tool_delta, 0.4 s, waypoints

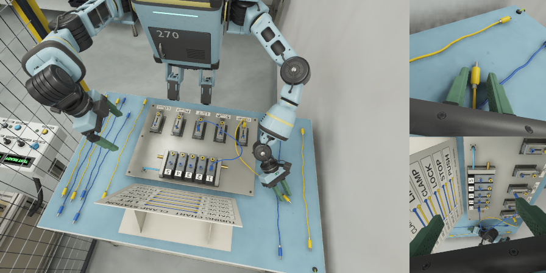R -258 572 364, 37 93 4, -9 -1 100, 110. L 330 899 266, 48 55 -69, -82 0 -57, 28. Base. Camera 911, 1 86 51, 100 -1 0

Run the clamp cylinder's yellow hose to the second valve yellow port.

R500500500 L504500495500499501500 B500500500
